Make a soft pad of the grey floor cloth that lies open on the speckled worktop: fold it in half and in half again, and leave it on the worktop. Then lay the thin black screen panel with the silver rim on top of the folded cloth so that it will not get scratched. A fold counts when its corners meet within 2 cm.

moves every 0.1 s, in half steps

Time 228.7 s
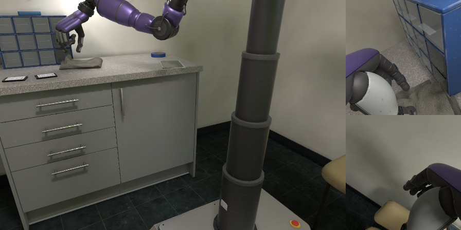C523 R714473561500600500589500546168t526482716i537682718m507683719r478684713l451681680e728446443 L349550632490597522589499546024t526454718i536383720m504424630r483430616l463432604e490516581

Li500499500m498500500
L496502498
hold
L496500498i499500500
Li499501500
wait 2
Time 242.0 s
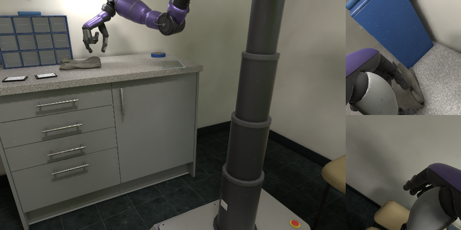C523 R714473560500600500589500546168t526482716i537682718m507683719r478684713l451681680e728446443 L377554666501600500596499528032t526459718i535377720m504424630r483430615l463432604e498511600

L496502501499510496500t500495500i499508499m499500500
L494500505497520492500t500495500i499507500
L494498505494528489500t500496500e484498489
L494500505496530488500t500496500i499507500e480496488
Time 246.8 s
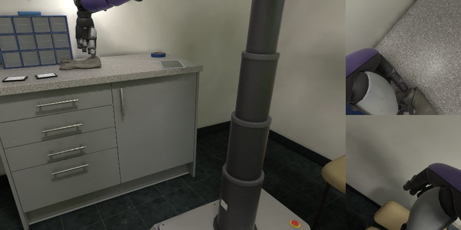C523 R714473561500600500589500546168t526482716i537682718m507683719r478684713l451681680e728446443 L369564668516583446526444422020t527449718i529382720m509425629r483429616l463431604e448469604

L504502482t500498499i499502499m501499501
L502502483t500489497i499509497m501499497r500500496l500500497
L503502485t499500500i498502500m501500500r500501500l500501500
L502502486t500499500i499502500r499500500
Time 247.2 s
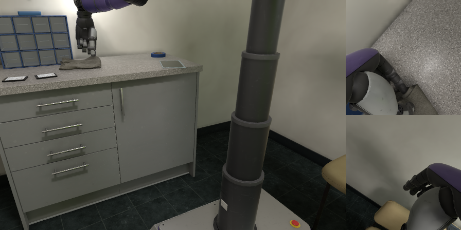C523 R714473561500600500589500546168t526482716i537682718m507683719r478684713l451681680e728446443 L371564664516583446526444421011t527443716i528388719m510424628r483429614l462432602e450475600

L500502490t500495499i500507499m501500497r499499497l501499498e518520504
L498502494t500503501i499501500m500499501r500500501l501500501e516516508
hold
Li498496501
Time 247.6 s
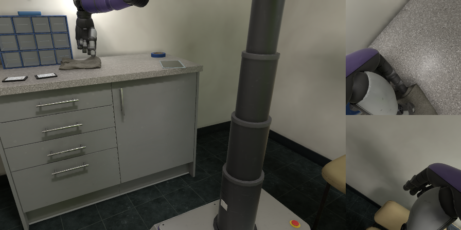C523 R714473561500600500589500546168t526482716i537682718m507683719r478684713l451681680e728446443 L371564662517582446525443422014t526446718i527389719m511424629r483430615l463432604e451476600

Li498498500
L496502498t500501500m500500501
Lt500497500i500501500
Lt501493499i501506499m500500499r500500498l500499498
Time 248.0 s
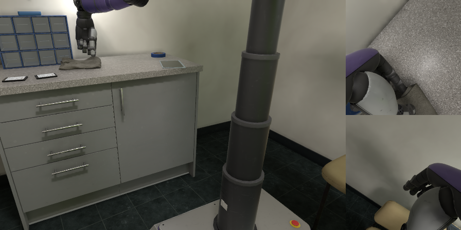C523 R714473561500600500589500546168t526482716i537682718m507683719r478684713l451681680e728446443 L371564662517582445525443422017t526448718i526387719m511424630r483430616l463432605e450476600

L496502501t500498500i500501500m499500500r499500500l500499500
Lt501493498i501506498m500500498r500500498l500499498
Lt499500500i500499500m500500501r500500501l501500501
L496502498t500499500i500502501
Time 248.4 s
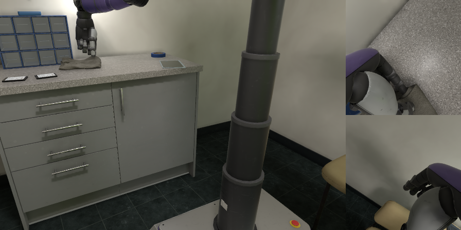C523 R714473561500600500589500546168t526482716i537682718m507683719r478684713l451681680e728446443 L371564662517582445525443422008t527441717i528392718m511424629r483430614l463431603e450475600

Li499500501
Li500503500
L496502501t500493498i500506498m500500498r500500498l500500498
Lt500500501i500501500m499500500r499500500l500500501
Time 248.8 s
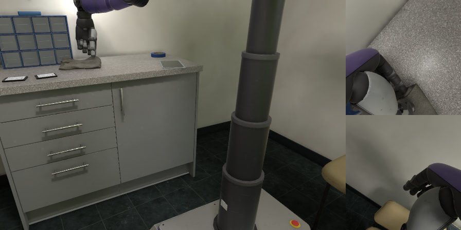C523 R714473561500600500589500546168t526482716i537682718m507683719r478684713l451681680e728446443 L371565662517582445525443422007t527441717i527394719m511424629r483430615l463432604e451476600

Lt500496499i500504499m500500499r500500499l500500499
Lt501487496i502514496m500500496r500499496l501499497
L496502498t503472490i505527490m500501494r500500495l501499495
Lt502475491i504524491m500500494r500500495l501499496
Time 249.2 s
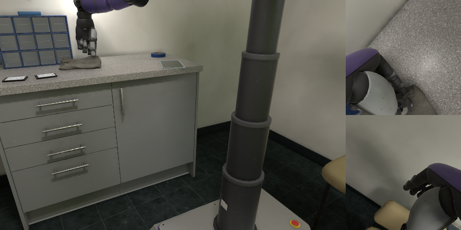C523 R714473561500600500589500546168t526482716i537682718m507683719r478684713l451681680e728446443 L371565662517582445525443422000t527433715i529403716m511424626r483429612l463431601e451476600

Lt502480493i503517493m500500494r500499495l501499496
Lt502479493i503519493m500500495r500499495l501499496
Lt502476492i504521492m500500495r500499495l501499496
Lt502475491i504523491m500500495r500499495l500499496
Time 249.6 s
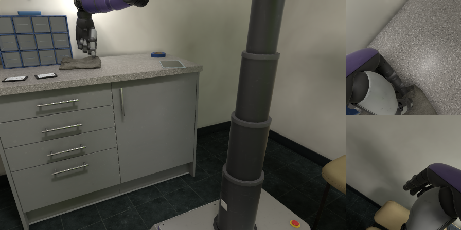C523 R714473561500600500589500546168t526482716i537682718m507683719r478684713l451681680e728446443 L371565662517582445525443422000t528431715i529404717m511424619r483429606l463429595e451476600

Lt502474490i504524490m500500495r500499495l500499496
Li504525490m500500495r499499495l500499496
Lm500499495r499498496l500499497
Ll500499498
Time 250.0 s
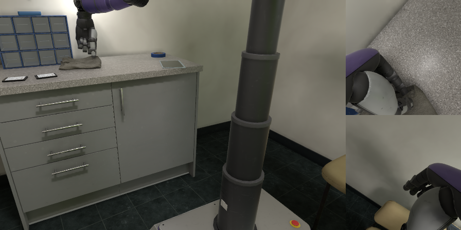C523 R714473561500600500589500546168t526482716i537682718m507683719r478684713l451681680e728446443 L371565662517582445525443422000t528431715i530404717m511423612r483428600l462428590e451476600

Lt502473490i503525490m500498497r499497498
hold
Li504526490
hold
Lt503472489r500499499
Lt502471489i504527489
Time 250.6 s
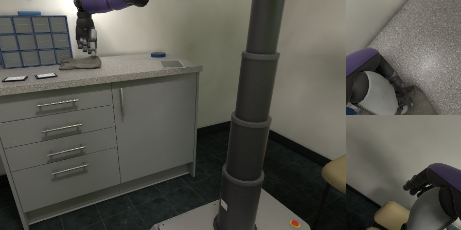C523 R714473561500600500589500546168t526482716i537682718m507683719r478684713l451681680e728446443 L371565662517582445525443422000t528432716i530404717m512421609r482425598l461427589e451476600

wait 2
Lt501470489
L496502501
L500504503
L502504503t501470488i502528488
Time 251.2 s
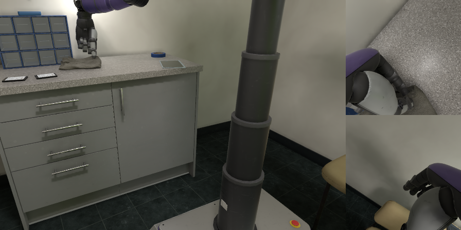C523 R714473561500600500589500546168t526481716i537682718m507683719r478684713l451681680e728446443 L372565662517582445525443422000t529431716i531404718m511421609r482425598l461427589e451476600

L504504502
L507504502
L505504504500500497500i505528488
L505504504
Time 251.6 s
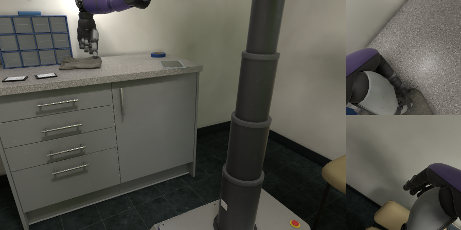C523 R714473561500600500589500546168t526482716i537682718m507683719r478684713l451681680e728446443 L374565663517582446525443422000t527431716i529404718m512421609r482425598l461427589e452478600

L504502502
L504502502
hold
hold
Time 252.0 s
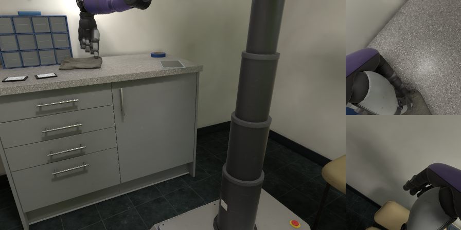C523 R714473561500600500589500546168t526482716i537682718m507683719r478684713l451681680e728446443 L375565664517582445525443422000t527431716i529404718m512421609r482425598l461427589e453479600

hold
L496502501
hold
hold
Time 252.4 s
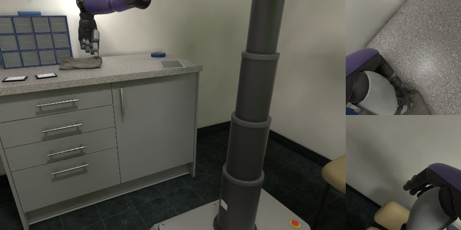C523 R714473561500600500589500546168t526482716i537682718m507683719r478684713l451681680e728446443 L375566664518582445525443422000t527431716i529404718m512421609r482425598l461427589e453478601

L497500500498500501500
L500502500498500504500
hold
L500502500500500503500
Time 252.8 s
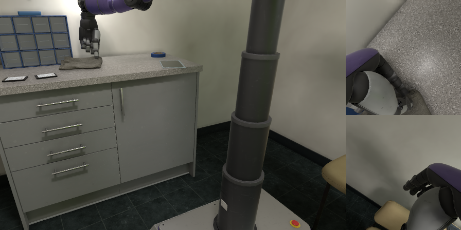C523 R714473561500600500589500546168t526482716i537682718m507683719r478684713l451681680e728446443 L376566664515582445526443422000t527431716i529404718m512421609r482425598l461427589e454480600

L500502500
L500502500498500501500
L498502501497500502500
L498500501
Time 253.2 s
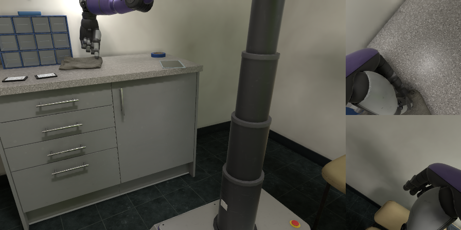C523 R714473561500600500589500546168t526481716i537682718m507683719r478684713l451681680e728446443 L376566664513582444528443423000t527431716i529404718m512421609r482425598l461427589e455482599

L500502500500500503500
L500502500500500503500
L502502499498500501500
L500500500498500501500
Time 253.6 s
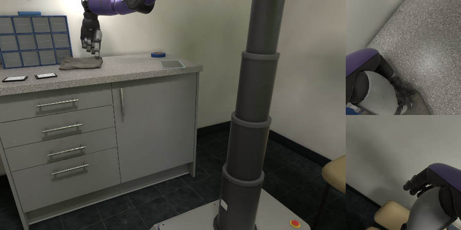C523 R714473561500600500589500546168t526482716i537682718m507683719r478684713l451681680e728446443 L377566664511582444529443423000t527431716i529404718m512421609r482425598l461427589e457484599

L500502500498500504500
hold
L500502500498500501500
L500502500498500501500
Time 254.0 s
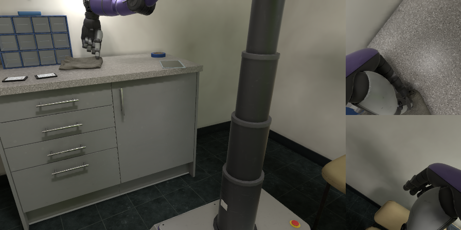C523 R714473561500600500589500546168t526482716i537682718m507683719r478684713l451681680e728446443 L377566664509581443531443424000t527431716i529404718m512421609r482425598l461427589e458486598

L500500500500502503500
L500500500500502503500
L500500500497500502500
L500502500497500502500
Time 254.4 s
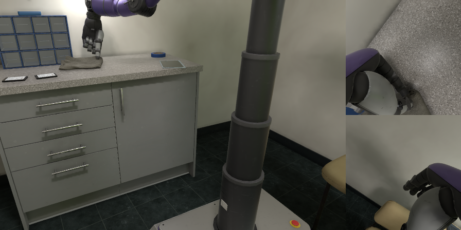C523 R714473560500600500589500546168t526482716i537682718m507683719r478684713l451681680e728446443 L377566664507581442532443424000t527431716i529404718m512421609r482425598l461427589e459487597

L500502503500500503500
L500502500500500503500
hold
L500500500498500501500
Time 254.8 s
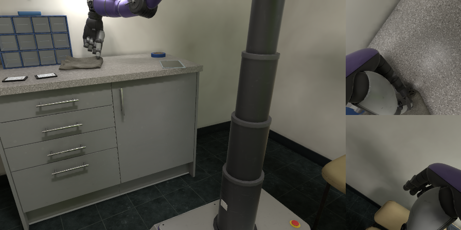C523 R714473561500600500589500546168t526482716i537682718m507683719r478684713l451681680e728446443 L378566665504581441533443424000t527431716i529404718m512421609r482425598l461427589e461489597

L500500500500500503500
L500502500498500504500
L502502499
L501500502498500501500
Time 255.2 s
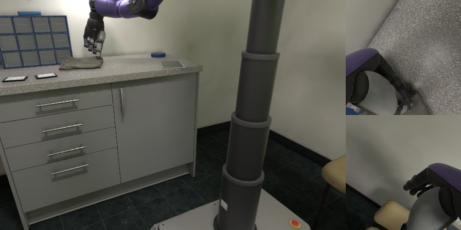C523 R714473561500600500589500546168t526482716i537682718m507683719r478684713l451681680e728446443 L378566665502580441535444425000t527431716i529404718m512421609r482425598l461427589e462490596

L500502503500500503500
L500502500
L499500498498500501500
hold
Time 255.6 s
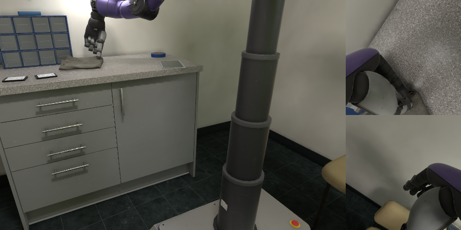C523 R714473561500600500589500546168t526482716i537682718m507683719r478684713l451681680e728446443 L379566665501580440536444425000t527431716i529404718m512421609r482425598l461427589e463492596

hold
hold
hold
L494500502
